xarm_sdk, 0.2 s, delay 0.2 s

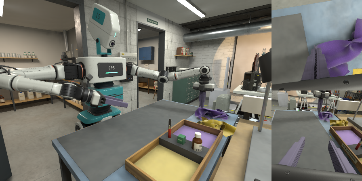R 384 -108 161, 32 88 -34, 94 -34 1, 64. L 599 464 55, 0 1 -100, 100 0 0, 2. Base. Camera 892 -532 364, -68 70 -20, 72 70 -1
right.set_servo_cartesian([384.3, -108.4, 161.2, 178.9, -70.1, 71.1])
right.set_gripper_position(425)
left.set_servo_cartesian([599.4, 463.8, 54.9, 179.9, -0.3, 90.0])
left.set_gripper_position(13)
base.move(0.0, 0.0, 0.0)

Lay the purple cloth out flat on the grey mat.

right.set_servo_cartesian([384.2, -108.4, 161.0, 178.9, -70.1, 71.1])
left.set_servo_cartesian([578.5, 453.4, 110.1, 179.9, 0.1, 90.0])
left.set_gripper_position(0)
base.move(-0.1, 0.0, 0.0)
